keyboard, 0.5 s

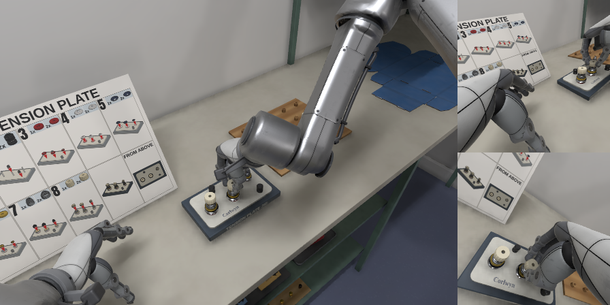R -12 525 463, 0 100 0, -44 0 90, 15, tips 16 34 134, 27 63 135, 7 67 136, -11 46 60. L -207 523 276, 38 89 26, 31 15 -94, 104, tips 9 10 133, 25 -112 135, 6 -113 135, -11 -113 131. Base. Camera 601, -3 68 73, 100 4 0

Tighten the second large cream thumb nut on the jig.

R> e1 x14 index -1 -1 -1
